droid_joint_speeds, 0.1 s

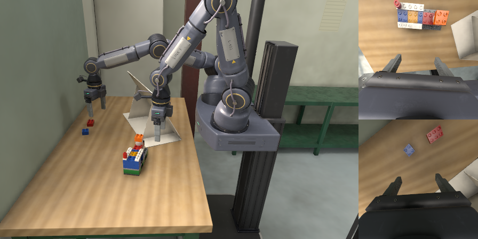R joints -22 79 -37 37 18 73 28, 667 -77 932, 0 0 -100, -38 -92 0, 91. L joints -22 23 -23 126 -20 34 6, 353 210 970, 1 -1 -100, -19 -98 1, 90. Torso joints 591. Base. Camera 347 1070 1439, -7 -90 -43, -100 6 4

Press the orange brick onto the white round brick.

[0.00, 0.00, 0.00, 0.00, 0.00, 0.00, 0.00, 0.17, 0.05, -0.10, -0.05, 0.08, -0.05, -0.01, -0.06, 0.18, 0.000, 0.000, 0.000, 0.00]
